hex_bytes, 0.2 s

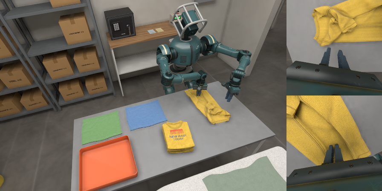R 390 999 1052, 0 100 -1, -99 0 14, 7. L 549 895 873, -14 98 -13, 4 13 99, 24. Base. Camera 1818, -6 68 73, 100 9 0

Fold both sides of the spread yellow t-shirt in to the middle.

7F47FF801800800800ECA800800800800800800C80800800800
